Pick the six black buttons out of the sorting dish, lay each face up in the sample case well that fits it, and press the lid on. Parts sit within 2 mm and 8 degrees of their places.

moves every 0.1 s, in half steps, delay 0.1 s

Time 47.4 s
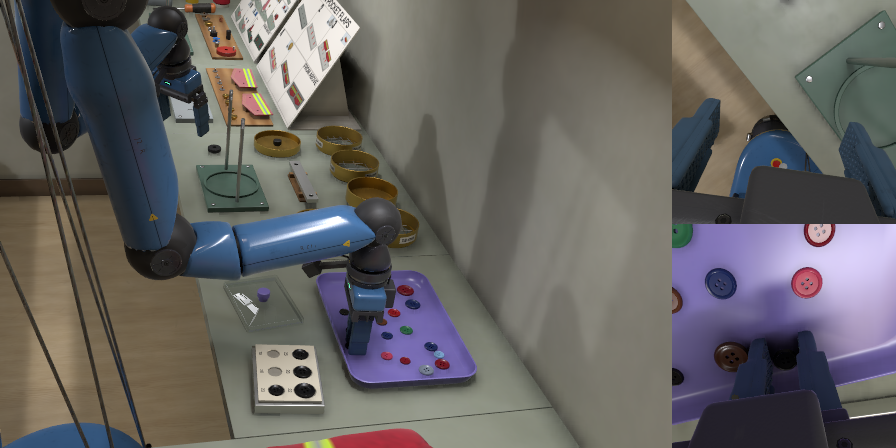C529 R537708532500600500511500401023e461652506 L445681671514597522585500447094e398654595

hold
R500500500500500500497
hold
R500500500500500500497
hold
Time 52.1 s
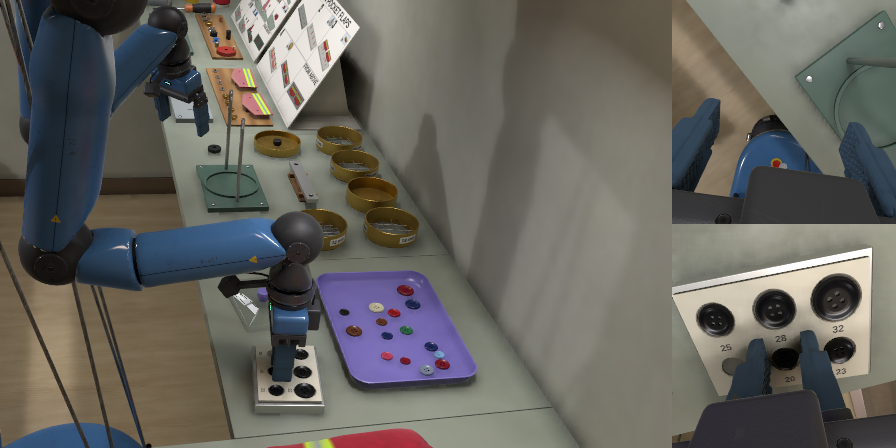C529 R507703507500600500511500401026e428653498 L445681671514597522585500447094e398654595

R511476522
R523480543
R528490554
R532496559
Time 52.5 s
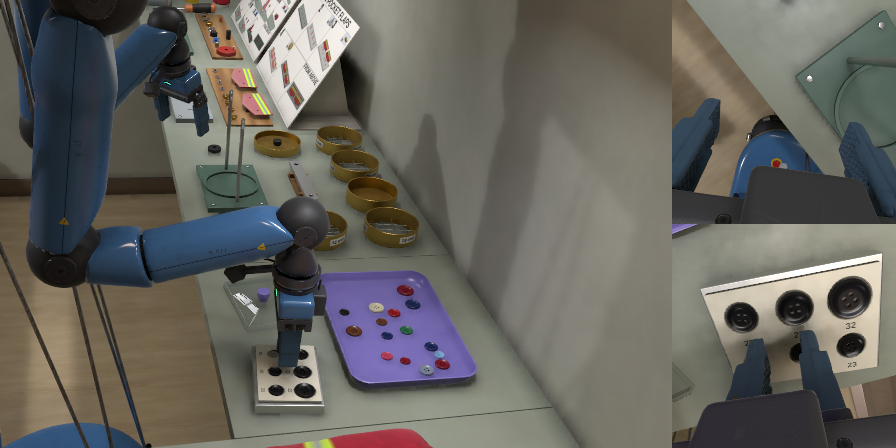C529 R510699512500600500511500401026e432654498 L445681671514597522585500447094e398654595

R531498561
R531498561
R532500559
R532500559
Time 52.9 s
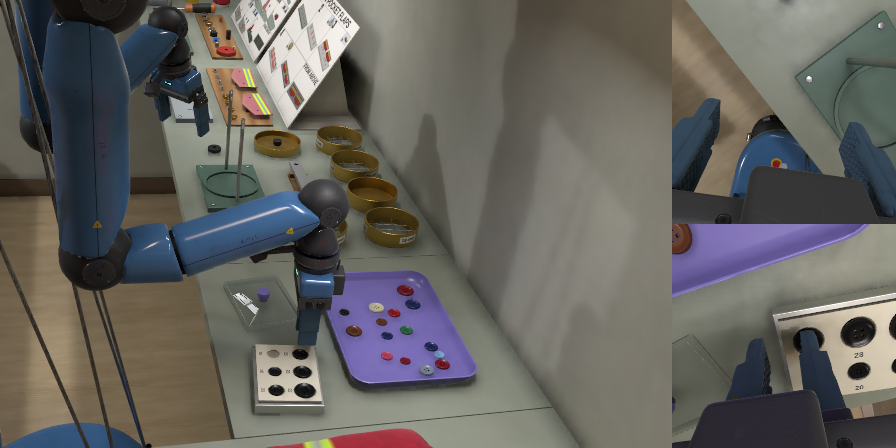C529 R517699525500600500511500401026e442654500 L446681671514597522585500447094e398654595

R531498561
R531498561
R531500561
R532500559
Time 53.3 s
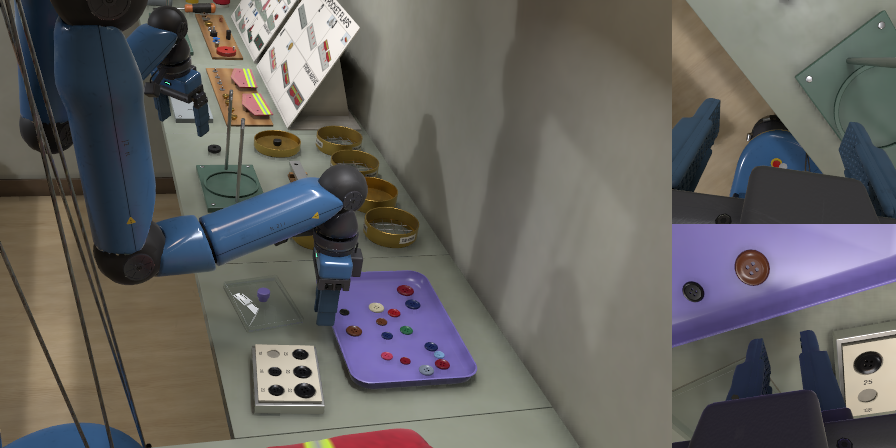C529 R524699539500600500511500401026e453654505 L445681671514597522585500447094e398654595

R532498559
R530502558
R522516545
R515528528
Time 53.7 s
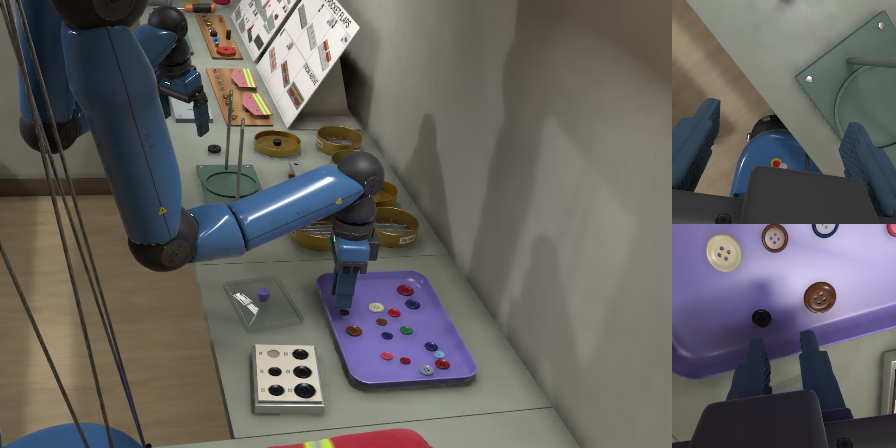C529 R531699552500600500511500401026e462651512 L445681671514597522585500447094e398654595

R508526513
R502518504
hold
R498502499
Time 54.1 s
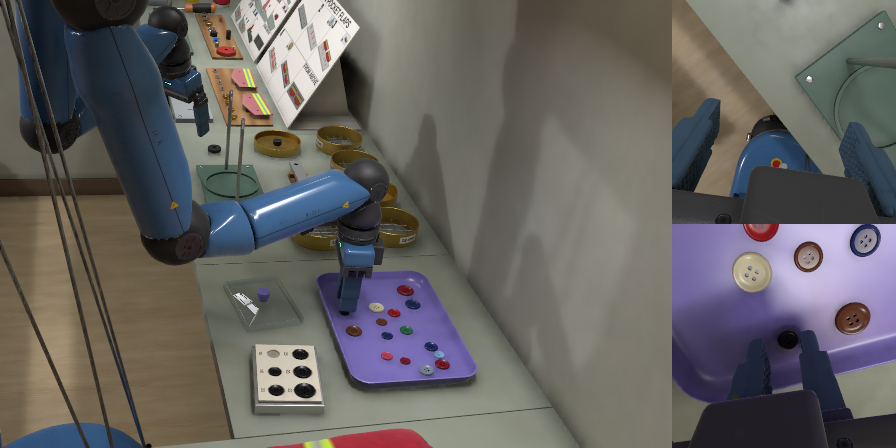C529 R533704556500600500511500401026e465650514 L445681671514597522585500447094e398654595

hold
hold
R500502500
hold
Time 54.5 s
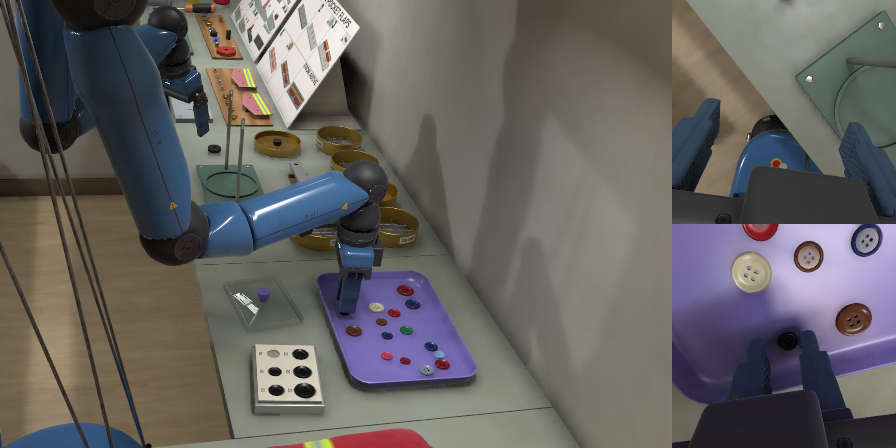C529 R533705556500600500511500401026e465650514 L445681671514597522585500447094e398654595

R500506497
R500510497
R500510497
R501510498
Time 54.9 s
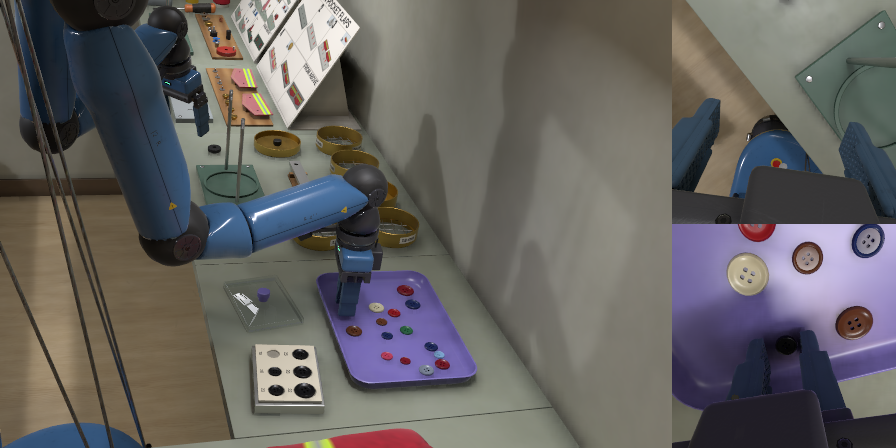C529 R533707555500600500511500401026e464651513 L445681671514597522585500447094e398654595

R501508498
R501506498
R500506497
hold
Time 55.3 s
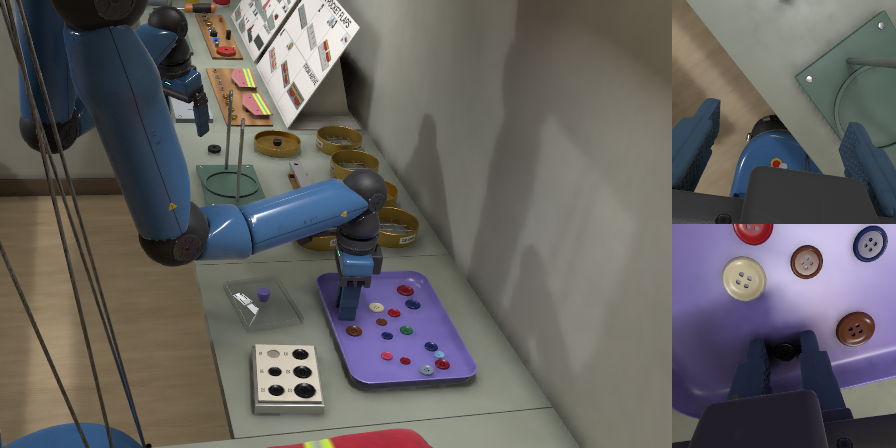C529 R533708555500600500511500401026e464651513 L445681671514597522585500447094e398654595

hold
R500502500500500500497
hold
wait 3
R500502500500500500497
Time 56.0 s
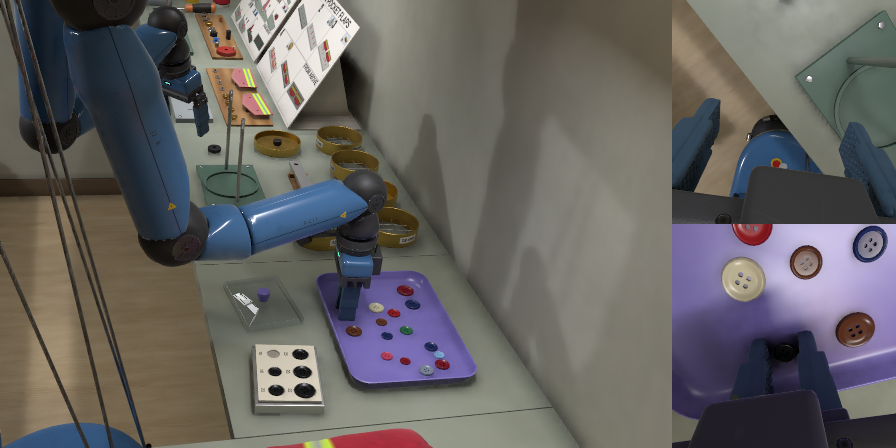C529 R533708555500600500511500401023e464651513 L445681671514597522585500447094e398654595

hold
R500502500500500500497
hold
R500502500500500500497
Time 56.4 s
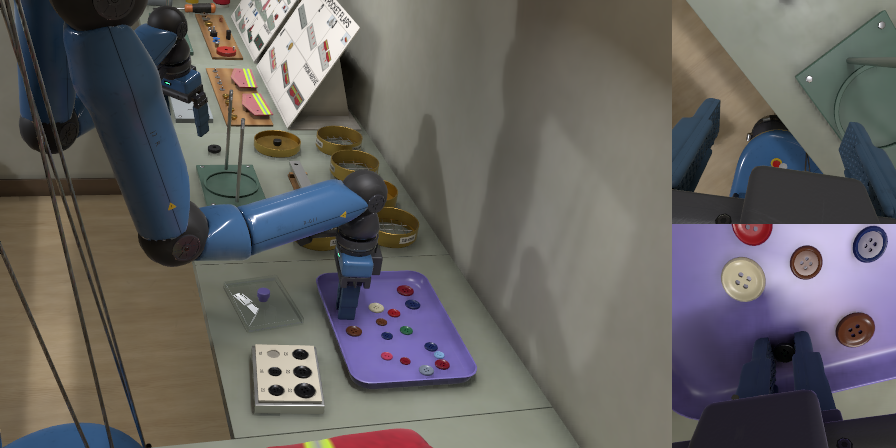C529 R533708555500600500511500401018e464651513 L445681671514597522585500447094e398654595

hold
R500502500500500500497
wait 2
R500492500
R498478499
R496458492500500500497
R488446482
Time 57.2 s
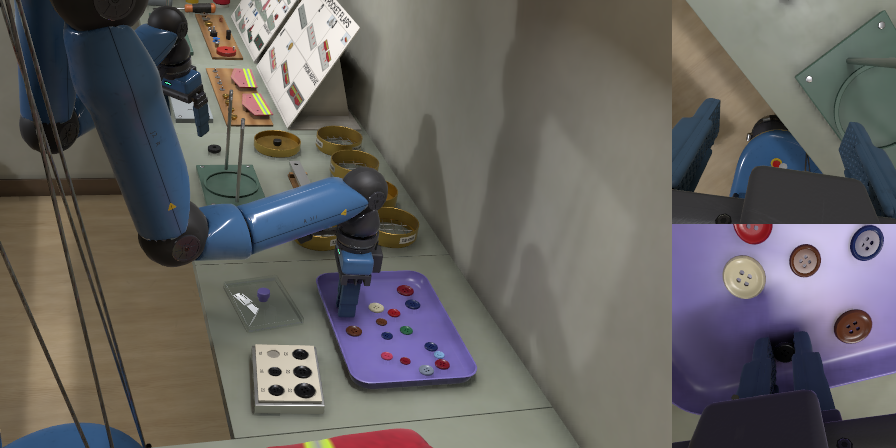C529 R533706555500600500512500401017e464651513 L445681671514597522585500447094e398654595

R472462463
R459486447
R455498442
R455500442
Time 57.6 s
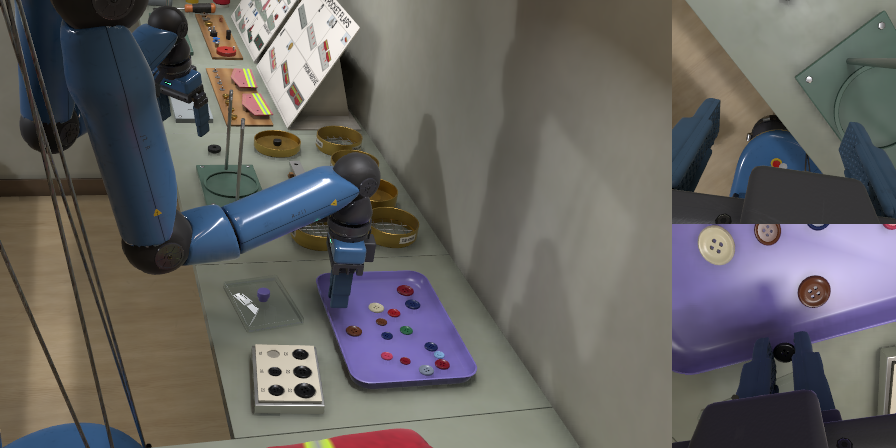C529 R527698547500600501512501401017e458653508 L445681671514597521585500447094e398654595

R455500442
R457500443
R457500443
R455500442
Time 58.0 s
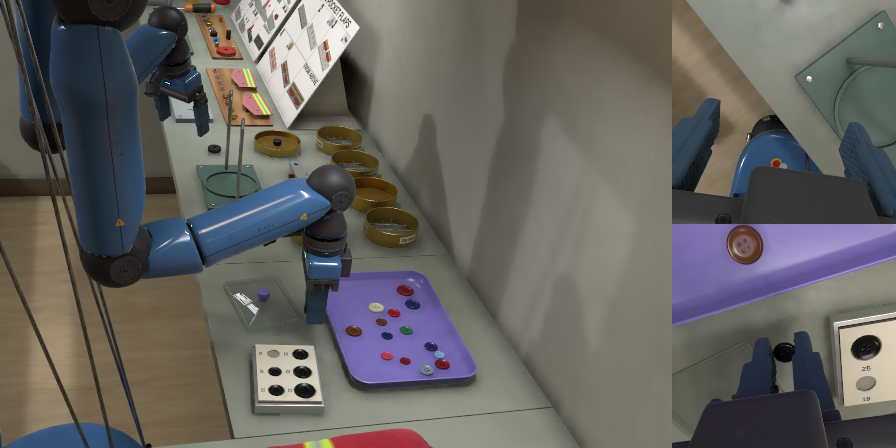C529 R517698534500600501511501401017e446654501 L445681671514597522585500447094e398654595

R455500442
R458502446
R465512453
R475520465
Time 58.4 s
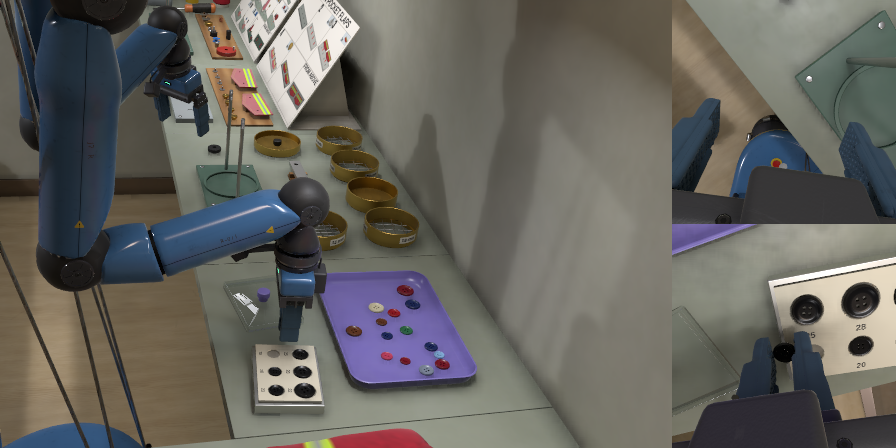C529 R508699522500600501512501401017e433654497 L445681671514597522585500447094e398654595

R485520482
R496516495
R500510500
hold
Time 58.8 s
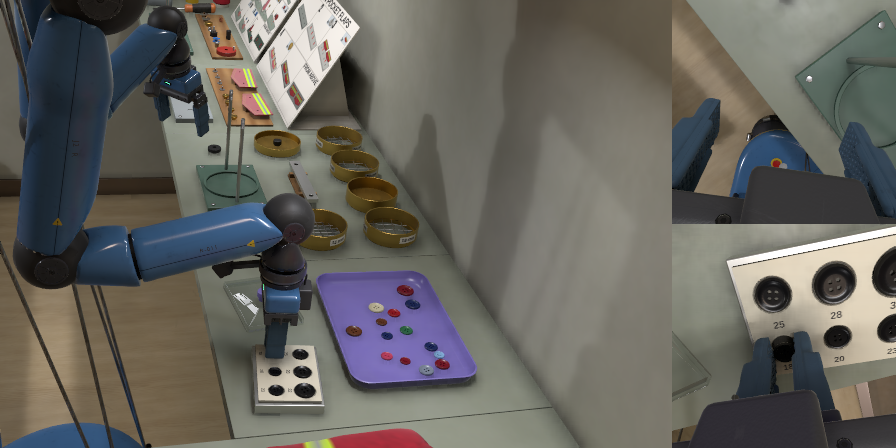C529 R504703517500600501512501401017e427653496 L445681671514597522585500447094e398654595

hold
hold
R500500500
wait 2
R499500502
hold
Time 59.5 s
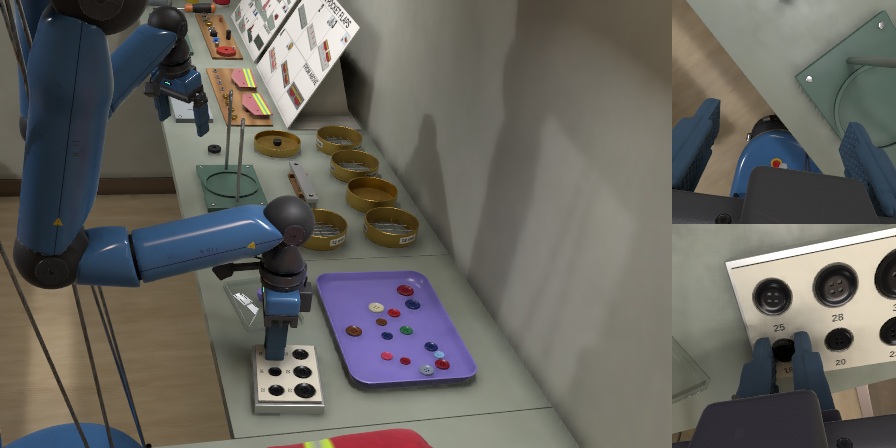C529 R504703517500600500512500401017e427653496 L445681671514597522585500447094e398654595

R500500500
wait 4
R502500501
hold
R500500500
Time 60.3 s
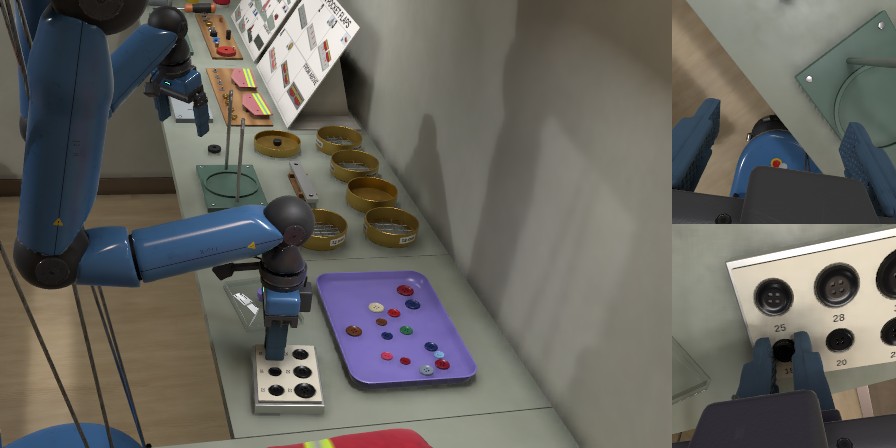C529 R504703517500600500511500401017e427653496 L445681671514597522585500447094e398654595

hold
hold
hold
R500500497
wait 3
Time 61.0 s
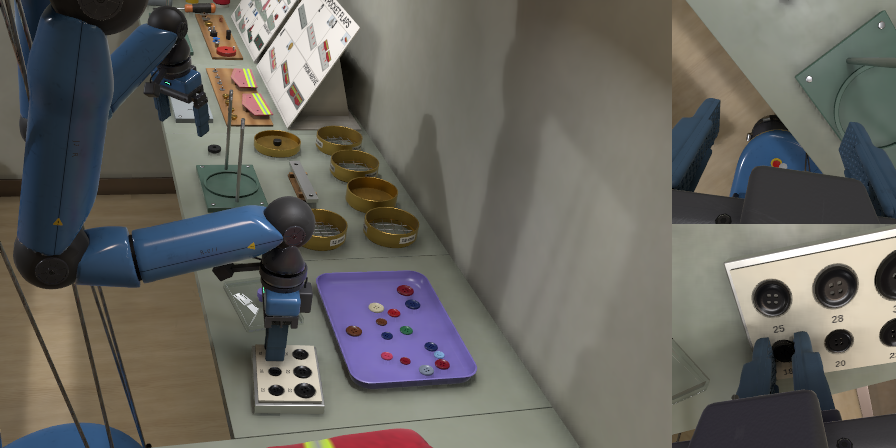C529 R504703517500600500512500401017e427653496 L445681671514597522585500447094e398654595

R500500500500500500507
hold
hold
hold
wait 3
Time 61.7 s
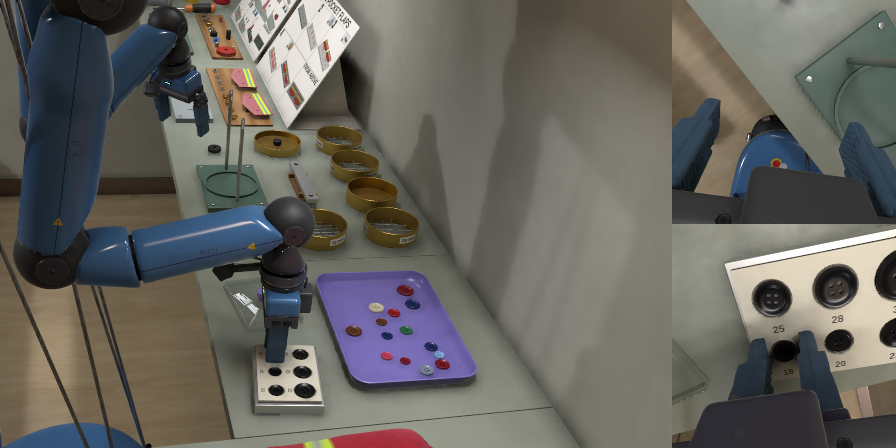C529 R504703517500600500512500401024e427653496 L445681671514597522585500447094e398654595

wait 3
R500488500
R498478503
R493470520500496500500
R488466541500492500510
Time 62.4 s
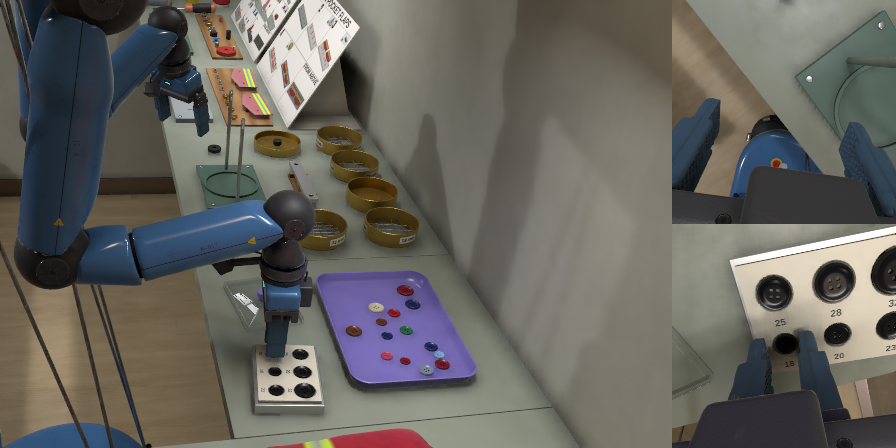C529 R504700518500600500512500401024e427653496 L445681671514597522585500447094e398654595

R485478560500488500500
R482494568500484500500
R480500569500482500500
R480500569502482501500
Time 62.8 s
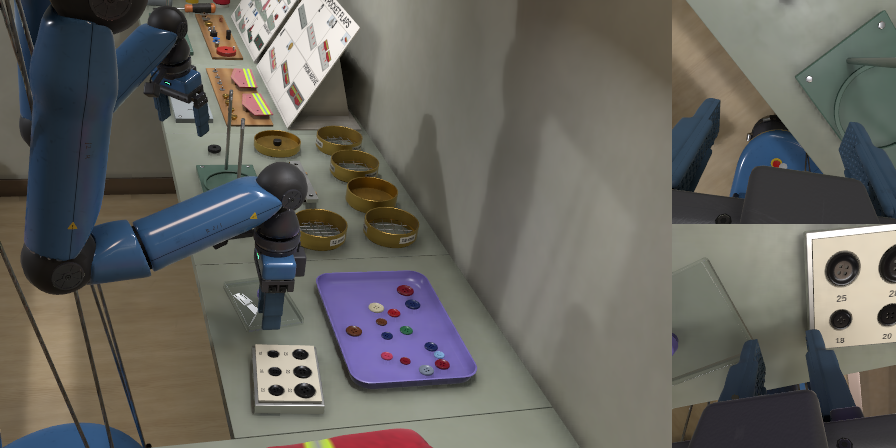C529 R500696531501600500522500402034e430653494 L445681671514597522585500447094e398654595

R480500569502482501500
R482502571502484501500
R482502563502484501500
R485502556502486501500
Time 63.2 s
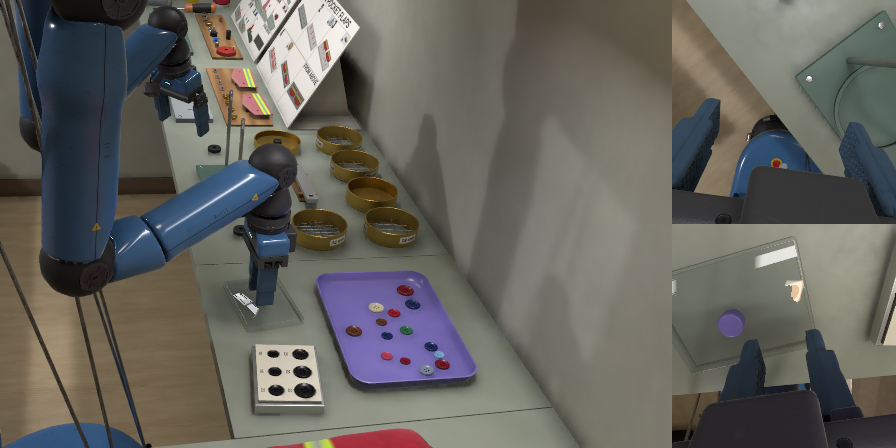C529 R496697546500600500535500406034e436654494 L445681671514597522585500447094e398654595

R490500539500490500500
R494500523500494500500
R498500510
hold
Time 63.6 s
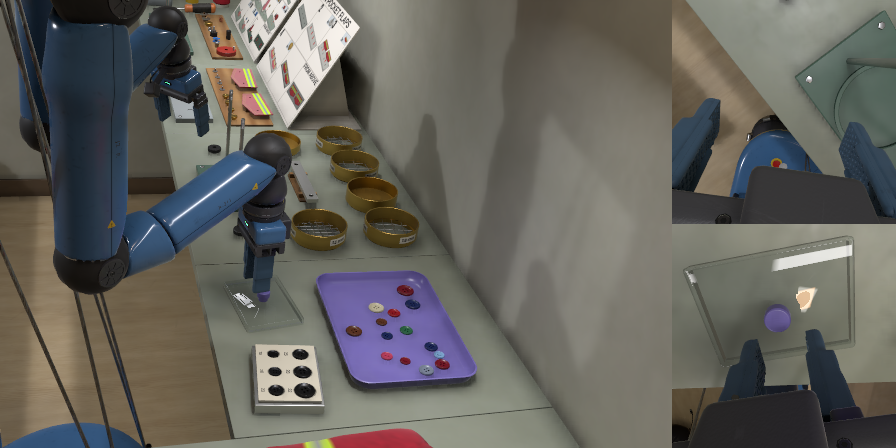C529 R494697554500600500541500409034e440654497 L445681671514597522585500447094e398654595

hold
R503502500
R504504501
R508508506
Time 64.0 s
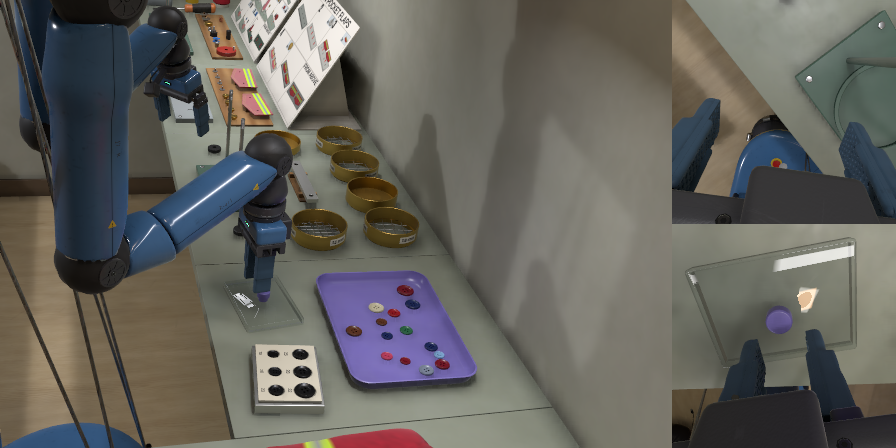C529 R494697554500600500541500409034e440654497 L445681671514597522585500447094e398654595

R511512508
R511516505
R509518504500502500500
R508518503
